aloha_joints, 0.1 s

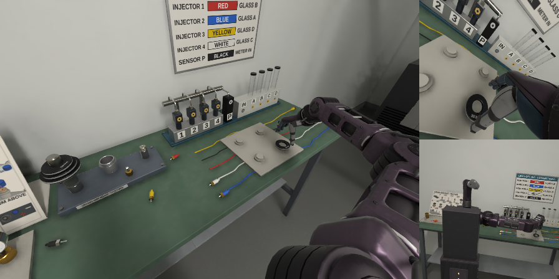R joints 115 99 -116 69 94 -51 -11, 366 -645 72, 0 0 -100, 94 -34 0, 80, tips 13 -7 104, 17 85 105, 3 86 105, -11 86 102, -23 84 88. Torso joints 654. Base. Head -39 39. Camera 117 -58 507, 61 -49 -63, -62 -78 0
[2.006, 1.724, -2.022, 1.208, 1.637, -0.891, -0.200, 0.99, 0.013, -0.007, 0.104, 0.017, 0.085, 0.105, 0.003, 0.086, 0.105, -0.011, 0.086, 0.102, -0.023, 0.084, 0.088, 0.654, 0.000, 0.000, 0.000, -0.675, 0.676]

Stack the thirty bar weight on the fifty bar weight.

[1.981, 1.712, -2.081, 1.189, 1.689, -0.818, -0.221, 0.99, 0.013, -0.007, 0.105, 0.017, 0.085, 0.106, 0.003, 0.086, 0.105, -0.011, 0.086, 0.102, -0.023, 0.086, 0.087, 0.654, 0.000, 0.000, 0.000, -0.674, 0.676]
